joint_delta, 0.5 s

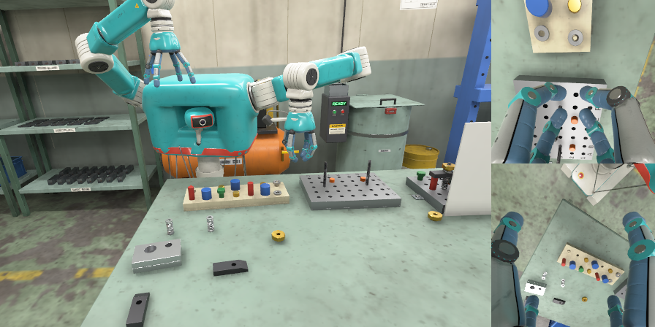R joints 122 21 -53 72 113 -115 -1, 352 39 322, 0 0 -100, 0 100 0, 126, tips 0 -73 123, 72 0 123, 0 72 123, -72 0 123. L joints 96 100 -85 118 -73 86 -82, 377 416 113, 1 1 -100, -48 -87 -1, 24, tips 0 19 123, 19 0 123, 0 -19 123, -19 0 123. Torso joints 354. Base. Camera 1156 452 395, -91 -22 -36, -22 97 -4

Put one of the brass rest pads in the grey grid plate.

R500499500499500500500500 L496354521509482476668501t500500500i500500500m500499500r500500500 B500500500
